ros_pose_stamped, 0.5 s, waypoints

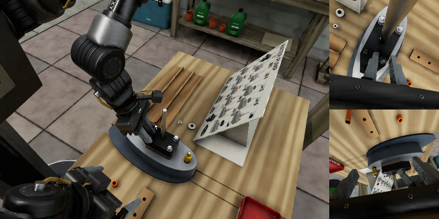R 469 -9 992, 17 56 -81, -96 29 0, 110. L 474 173 945, 44 4 -90, 9 -100 0, 22. Base. Camera 602 -128 1468, -18 61 -77, 94 34 5
right_pose: {position: {x: 0.4686, y: -0.0090, z: 0.9922}, orientation: {x: -0.565, y: 0.764, z: 0.185, w: 0.249}}
right_gripper: {position: 0.1099}
left_pose: {position: {x: 0.4739, y: 0.1729, z: 0.9453}, orientation: {x: -0.973, y: -0.044, z: -0.224, w: 0.011}}
left_gripper: {position: 0.0221}
base: {forward: 0.0000, left: 0.0000, turn_left: 0.000}

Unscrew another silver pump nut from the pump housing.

right_pose: {position: {x: 0.4687, y: -0.0089, z: 0.9921}, orientation: {x: -0.565, y: 0.765, z: 0.185, w: 0.249}}
left_pose: {position: {x: 0.4742, y: 0.1730, z: 0.9444}, orientation: {x: -0.939, y: 0.262, z: -0.217, w: -0.059}}
left_gripper: {position: 0.0215}
